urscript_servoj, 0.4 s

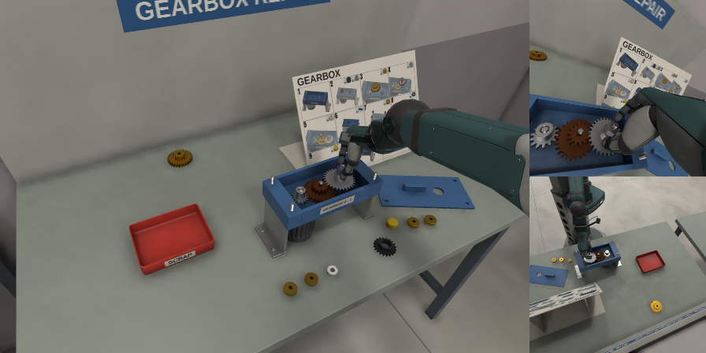R joints 48 18 95 29 20, 481 -433 174, 18 10 -98, 44 -90 -1, 22, tips 15 21 124, 15 72 125, 7 43 74. Torso joints 480. Base. Camera 364 178 699, 33 -64 -69, -88 -48 3
servoj([0.8418, 0.3060, 1.6567, 0.5116, 0.3452])
rq_move(197)
set_thumb([0.015, 0.021, 0.124])
set_index([0.015, 0.072, 0.125])
set_middle([0.007, 0.043, 0.074])
set_torso([0.480])
set_base([0.000, 0.000, 0.0000])

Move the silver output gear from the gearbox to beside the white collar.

servoj([0.8421, 0.3100, 1.6700, 0.4909, 0.3436])
rq_move(198)
set_index([0.015, 0.073, 0.125])
set_middle([0.007, 0.044, 0.075])
set_base([0.000, 0.000, 0.0001])
